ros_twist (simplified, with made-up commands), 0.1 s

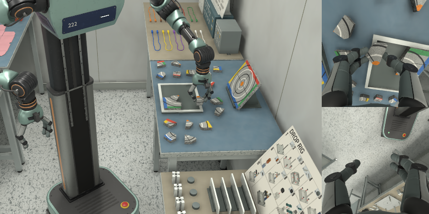R 235 -320 165, 0 2 -100, -19 98 2, 70, tips 0 -44 146, 12 43 147, -12 43 147. L 302 457 61, 1 2 -100, -45 -89 -2, 30, tips 0 24 145, 12 -23 146, -12 -23 146. Base. Camera 1343 -677 1111, -61 53 -59, 63 78 4

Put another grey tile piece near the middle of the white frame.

right_twist: {linear: {x: 0.000, y: 0.000, z: 0.000}, angular: {x: 0.00, y: 0.00, z: 0.00}}
right_gripper: {position: 0.071}
right_thumb: {thumb_x: 0.000, thumb_y: 0.000, thumb_z: 0.000}
right_index: {index_x: 0.000, index_y: 0.000, index_z: 0.000}
right_middle: {middle_x: 0.000, middle_y: 0.000, middle_z: 0.000}
left_twist: {linear: {x: -0.187, y: -0.013, z: 0.001}, angular: {x: -0.03, y: 0.00, z: 1.66}}
left_gripper: {position: 0.015}
left_thumb: {thumb_x: 0.000, thumb_y: 0.000, thumb_z: 0.000}
left_index: {index_x: 0.000, index_y: 0.000, index_z: 0.000}
left_middle: {middle_x: 0.000, middle_y: 0.000, middle_z: 0.000}
cmd_vel: {linear: {x: 0.000, y: 0.000}, angular: {z: 0.00}}
